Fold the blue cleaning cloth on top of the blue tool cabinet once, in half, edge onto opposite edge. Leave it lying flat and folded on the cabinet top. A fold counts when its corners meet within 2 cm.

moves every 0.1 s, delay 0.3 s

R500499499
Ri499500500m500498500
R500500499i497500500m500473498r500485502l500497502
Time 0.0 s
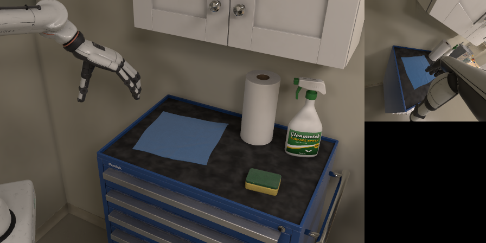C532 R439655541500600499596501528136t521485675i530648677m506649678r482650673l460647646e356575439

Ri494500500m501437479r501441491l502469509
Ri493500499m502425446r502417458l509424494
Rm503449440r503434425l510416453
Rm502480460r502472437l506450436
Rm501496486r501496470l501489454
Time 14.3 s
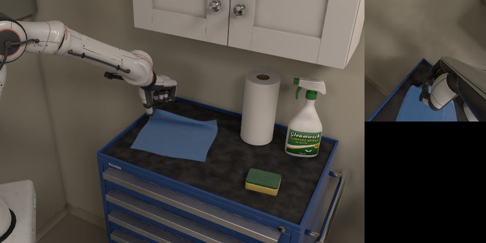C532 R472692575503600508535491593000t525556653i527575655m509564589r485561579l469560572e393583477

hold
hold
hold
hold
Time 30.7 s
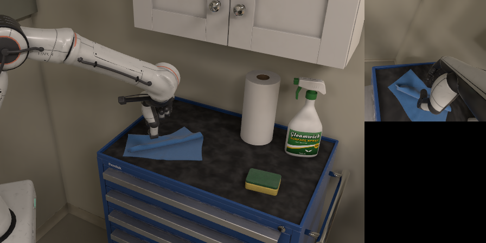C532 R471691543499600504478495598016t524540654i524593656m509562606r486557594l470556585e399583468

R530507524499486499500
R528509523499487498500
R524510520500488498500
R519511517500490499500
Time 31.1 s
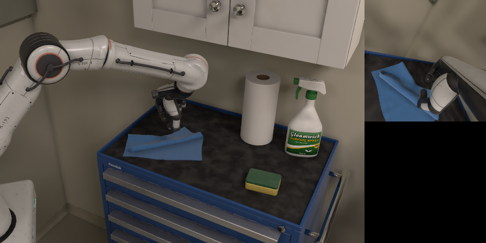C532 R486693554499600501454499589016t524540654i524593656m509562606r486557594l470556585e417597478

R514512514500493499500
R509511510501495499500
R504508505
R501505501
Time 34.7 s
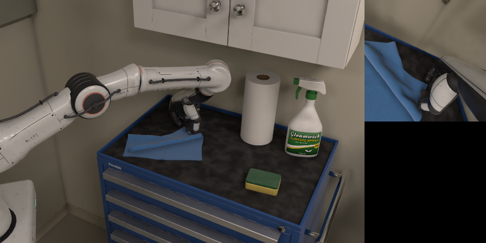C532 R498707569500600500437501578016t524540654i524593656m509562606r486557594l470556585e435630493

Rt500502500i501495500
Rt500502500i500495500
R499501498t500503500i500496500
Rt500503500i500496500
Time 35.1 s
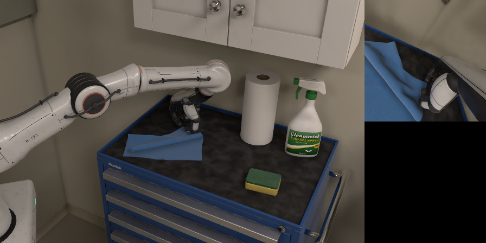C532 R498707569500600500437501578009t524545655i525589656m509562606r486557594l470556585e435630493

Rt500503501i500496501
Rt500503501i500496501
Rt500504500i500496500
Rt500504500i501495500
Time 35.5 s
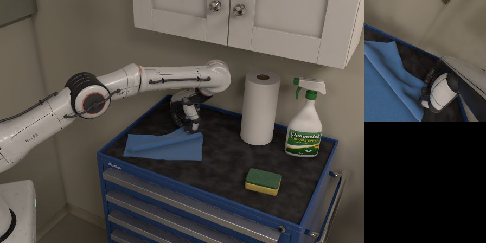C532 R498707568501600499437501578002t524548654i526582656m509562606r486557594l470556585e435630493

Rt500504500
Rt500504500i500495500
Rt500504500i500496500
Rt500499500i500496500
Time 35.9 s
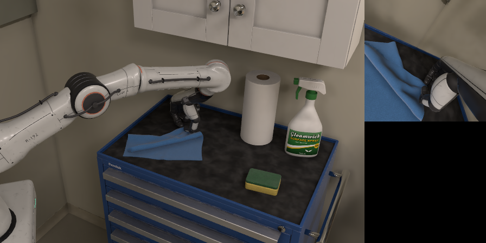C532 R498707568501600499437501578000t524551655i526579656m509562606r486557594l470556585e435630493

Rt501506497i501494497m500500499r500500499l500500499
Rt502514492i503487492m500500496r500500496l500500496
Rt503522488i504481487m500499495l501500496
Ri503481488m500500495r500500496l501501496
Rm500500495r500500496l501501496
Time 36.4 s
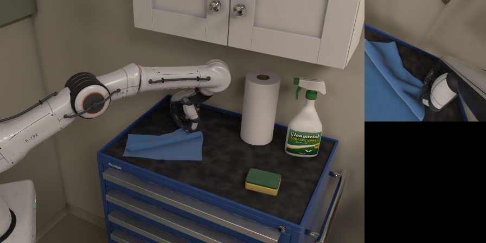C532 R498707569501600499437501578000t524553655i526574657m509562605r486557594l470556585e435630493

Rm500500496r500501496
R500501499m500500496r500501496l500501497
Rm500500496r500501496l500501497
Rm500500496r500501496l500501497
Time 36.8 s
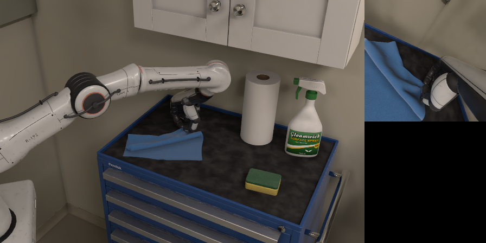C532 R498707568501600499437501578000t524555653i527574656m509562599r486557588l470557579e435630493

Rm500500496r500501496l500501497
Rm500501497r500501497l500501497
Rm500502498r499502498
Rm500502498
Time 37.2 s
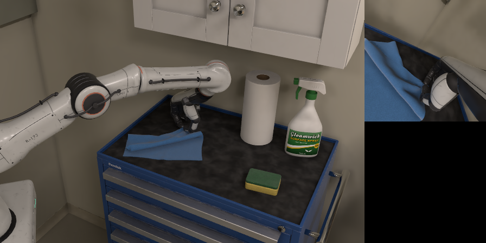C532 R498707568501600499437501578000t524555653i527574656m509562593r486558583l469558575e435630493

Rr499502499
Rr500502499
hold
hold
R500495498500501500500
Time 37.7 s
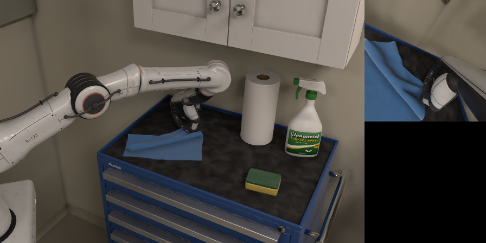C532 R498707568501600499437501578000t524555653i527574656m510564589r486561579l469559572e435630493

R500490496501502500500
R501482491501505500500
R502475486501508500500
R504473480502511501500
R506477473503514501500
R507483470503515501500
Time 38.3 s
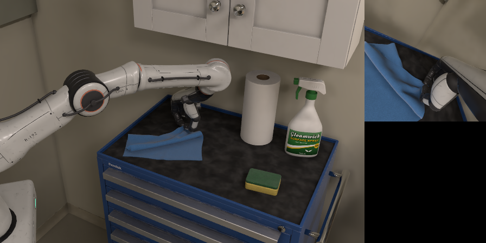C532 R499704567500600500440500580000t524555654i527574656m510564589r486561579l469559572e434626491

R506488469502515501500
R506493469502515501500
R507496469503515501500
R507500468503515501500
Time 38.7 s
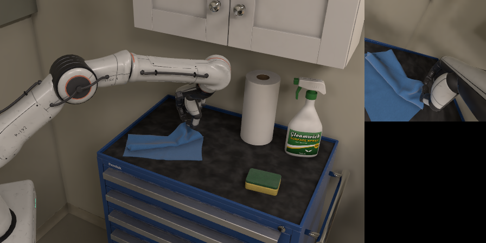C532 R501695559499600503455497589000t523555654i527574656m510564589r486561579l469559572e429612482

R507503468502515500500
R506506470502514500500
R505507473502513500500
R505509476502512499500
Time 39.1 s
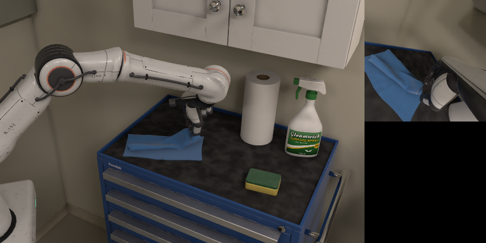C532 R504693546498600507477493597000t523556654i527574656m510564589r486561579l469559572e424602473

R504509481501509499500
R502508487500506500500
R501505491500504500500
R500502495
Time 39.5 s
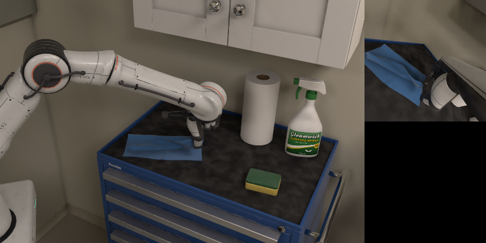C532 R507696533500599510498490599000t523556653i527574656m510564589r486561579l469559572e420596467

R499500498
R499499500499500499500
hold
hold
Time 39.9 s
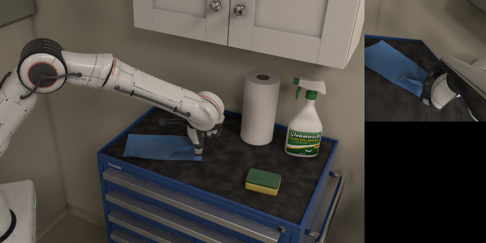C532 R509699528501599511507489599000t523556653i527574656m510564589r486561579l469559572e420596465

hold
hold
hold
R498499500
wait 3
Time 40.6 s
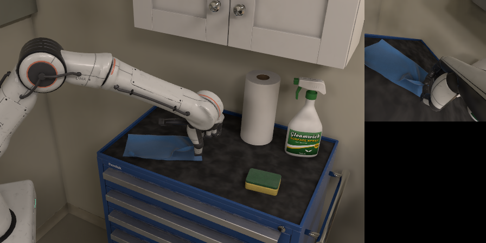C532 R509699528501599511506489599000t523556653i527574656m510564589r486561579l469559572e420595465

R500501498
R501503497
R502506496500501501500
R502507495
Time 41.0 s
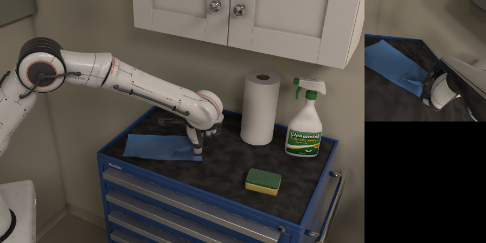C532 R509699529501599511506489599000t523556653i527574656m510564589r486561579l469559572e419595465

R502507496
R501504497
R500502498
hold
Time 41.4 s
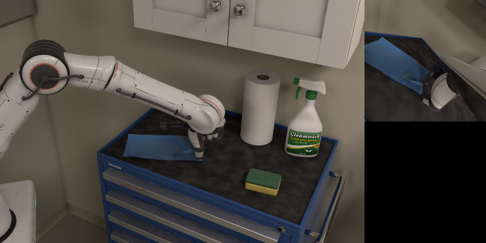C532 R510702527500599510507490599000t523556653i527574656m510564589r486561579l469559572e421596465

R499499499
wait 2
Rt503512494i502490493m500500503r500499502l501499502
Rt502497499i500507499m499499506r500497509l501498507
Rt501485502i498518501m499496511l501497510
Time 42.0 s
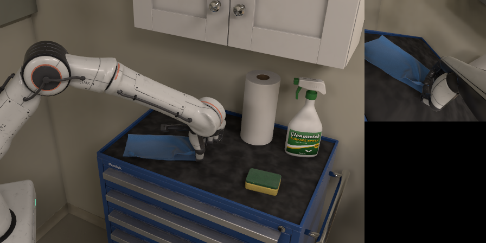C532 R510703527500599510507490599000t523556653i527574656m510564589r486561579l469559572e422597465

Rt501483503i497519501m499498512r500498510l501498508
Rt500488502m500500508r500499507l500499506
Ri499503500m500502505r500500503l500500503
Rt500500499m500501502r500500502
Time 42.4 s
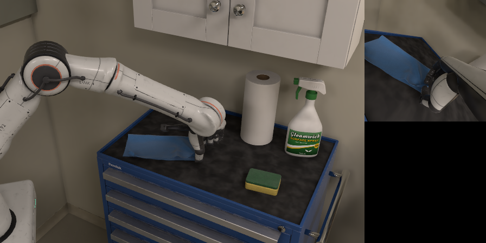C532 R510703527500599510507490599006t524547654i525587656m509561598r486558588l470556581e422597465

Ri500499500r500500501
hold
hold
hold
hold
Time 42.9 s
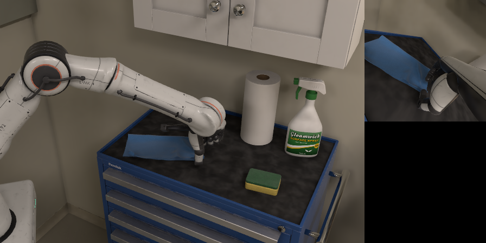C532 R510703527500599510507490599017t524539655i524594656m509562605r486557594l469556585e422597465

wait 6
R500498499498500500500
R500498500495500500500
R500498501492500501500
R500498500489500501500
R501499494487500501500
R500500488488499500500
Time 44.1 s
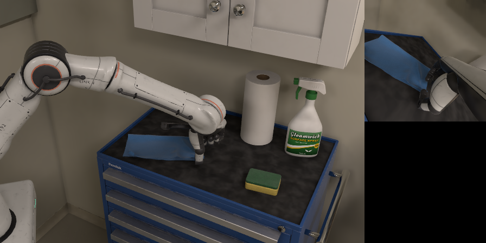C532 R510703527500600507507493599017t524540654i524594656m509562605r486557594l469556585e422597465

R499502483491499500500
R498502479495500500500
R498502479
R498501484499500500500
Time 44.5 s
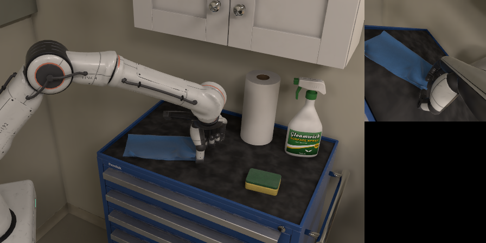C532 R511703523499599490507510599017t524540654i524594656m509562605r486557594l469556585e422598468

R498501489
R499501492
R499500495
hold
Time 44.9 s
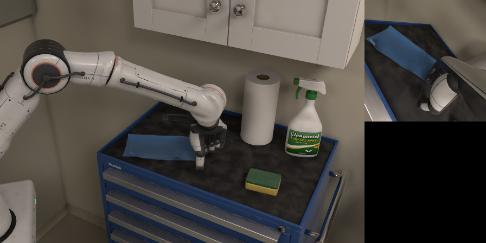C532 R510704515499599485507515599017t524540654i524594656m509562605r486557594l469556585e421597466

hold
hold
R499500500
R499502500
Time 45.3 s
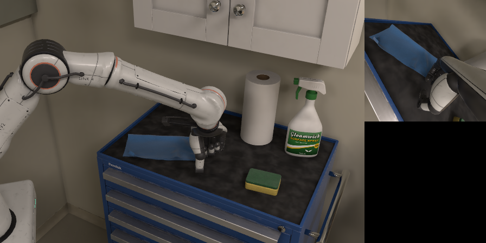C532 R510705513499599485507515599017t524540654i524594656m509562605r486557594l469556585e421596466

R499503499
R500503499
R499504499
R499503499
hold
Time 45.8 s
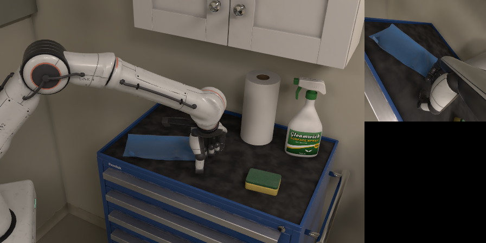C532 R510706513499599485507516599017t524540654i524593656m509562605r486557594l469556585e421597466

Ri500501502
R499503498
hold
hold
Ri499502502
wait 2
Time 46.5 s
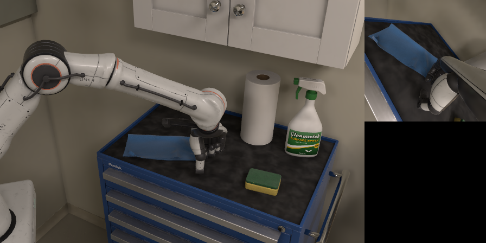C532 R510706514499599485507515599016t524540654i525592656m509562605r486557594l469556585e421597466

R499495499i499502503
R497491499
R492483500499502500500i499501501
R485477502499503500500i500499498
R473474506500504499500
R462480508500505499500
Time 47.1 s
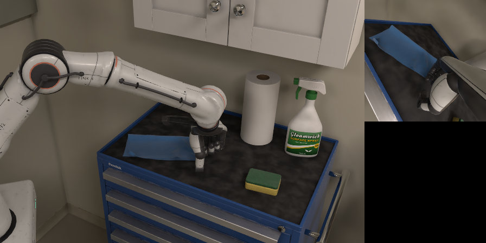C532 R510704513499599485507515599017t524540654i524595658m509562605r486557594l469556585e421596466

R455485510500506500500
R454490510501506501500
R453494510501506501500
R453497510501506500500
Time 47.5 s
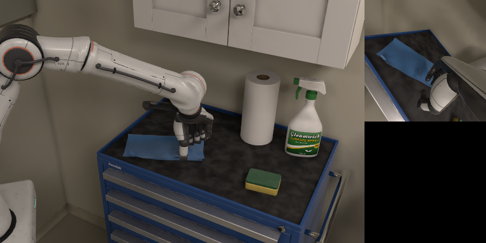C532 R499695516499599485513515598017t524540654i524594657m509562605r486557594l469556585e408587464

R453500510501505500500
R454503509501505501500
R459507508501505501500
R465511506501504501500
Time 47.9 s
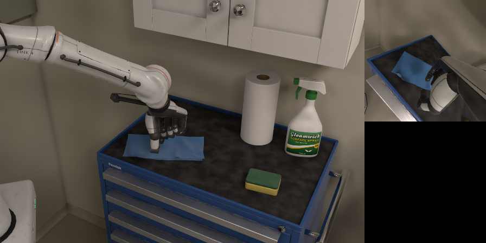C532 R479692521498599486523514596017t524540654i524594657m509562605r486557594l469556585e391579462

R473515505501503501500
R481518503501503500500
R489518501
R494516500
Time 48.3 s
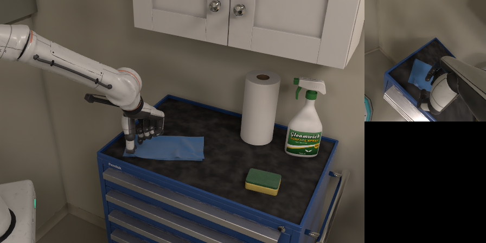C532 R459696525497599487530513594017t524540654i524594657m509562605r486557594l469556585e378576458

R498512500
R499508499
hold
R499500499500500500500
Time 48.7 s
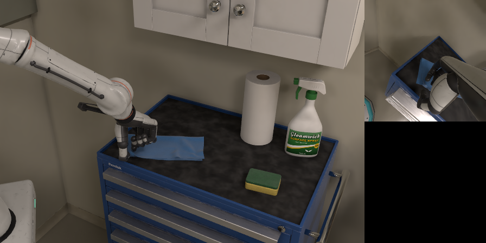C532 R455704525496599488532513594017t524540654i524594657m509562605r486557594l469556585e378576459

hold
hold
R500499499t500502500i500497500
Rt500504500i501495500
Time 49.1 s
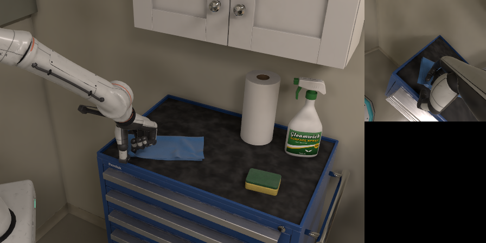C532 R455705525496599488532513594017t524540654i524594656m509562605r486557594l469556585e379576459

R500498499t500504500i501495500
Rt500503500i501495500
Rt500502500i500495500
R499499499t500502500i500495500
Rt500503500i500495500
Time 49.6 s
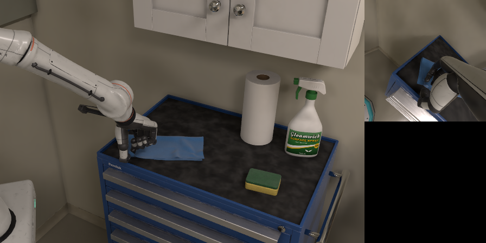C532 R455705525496599488532513594011t524543655i525590657m509562605r486557594l469556585e379576459

Rt500503500i501495500
Rt500504500i501494500
Rt500504500i501494500
Rt500504500i500494500
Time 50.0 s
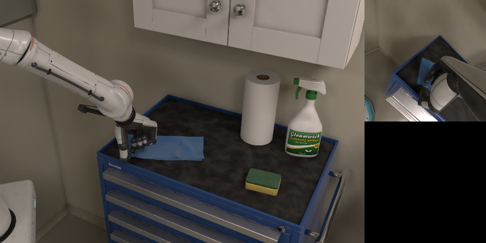C532 R455705525496599488532513594005t524547655i525583657m509562605r486557594l469556585e378576459

Rt500504500i500494499
Rt500504500i501494499
Rt500504500i501495499
Rt500505500
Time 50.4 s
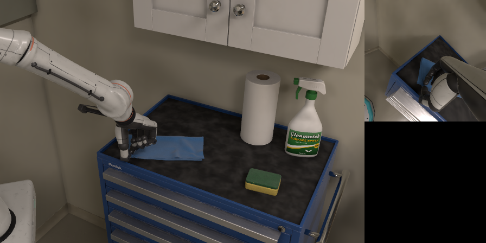C532 R455705525496599488532513594000t524551655i526576657m509562605r486557594l469556585e378576459

Rt500505499
Rt500501499
Rt501509495i502490494m500500498r500500498l501500498
R500498499t502517491i503483489m500500495r500500496l501500496
R500495500t503522487i504479485r500500496
R500492501m500500495r500500496l501501496
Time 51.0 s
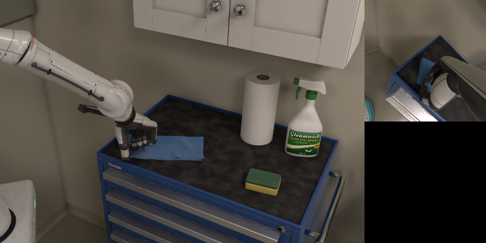C532 R455705525496599488532513594000t524555656i527574658m509562605r486557594l469556585e378576459

R499488502m500500496r500500496l501501496
R497489504501500501500i504480486m500500496r500500496
R494492506m500500496r500501496l500501497
R492500507m500500496r500501496l500501497
